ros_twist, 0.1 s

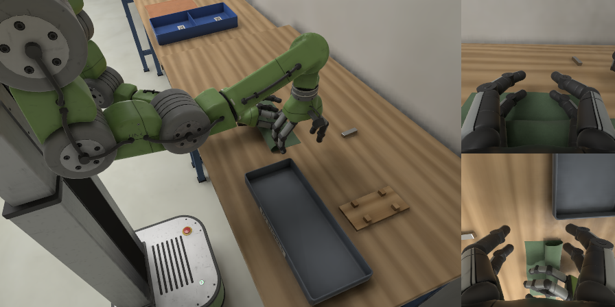R 527 -120 928, 0 0 -100, -100 2 0, 90, tips 19 -53 147, 18 53 147, -18 53 147, -18 -53 146. L 552 41 901, 96 -3 -27, -3 -100 0, 40, tips 18 28 147, 18 -28 147, -18 -28 147, -18 29 147. Base. Camera 203 -609 1498, 18 66 -73, 94 -33 -8

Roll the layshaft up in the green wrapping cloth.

right_twist: {linear: {x: 0.000, y: 0.000, z: 0.000}, angular: {x: 0.00, y: 0.00, z: 0.00}}
right_gripper: {position: 0.090}
right_thumb: {thumb_x: 0.000, thumb_y: 0.000, thumb_z: 0.000}
right_index: {index_x: 0.000, index_y: 0.000, index_z: 0.000}
right_middle: {middle_x: 0.000, middle_y: 0.000, middle_z: 0.000}
right_ring: {ring_x: 0.000, ring_y: 0.000, ring_z: 0.000}
left_twist: {linear: {x: 0.040, y: -0.004, z: -0.004}, angular: {x: 0.00, y: 0.00, z: 0.00}}
left_gripper: {position: 0.040}
left_thumb: {thumb_x: 0.000, thumb_y: 0.000, thumb_z: 0.000}
left_index: {index_x: 0.000, index_y: 0.000, index_z: 0.000}
left_middle: {middle_x: 0.000, middle_y: 0.000, middle_z: 0.000}
left_ring: {ring_x: 0.000, ring_y: 0.000, ring_z: 0.000}
cmd_vel: {linear: {x: 0.000, y: 0.000}, angular: {z: 0.00}}
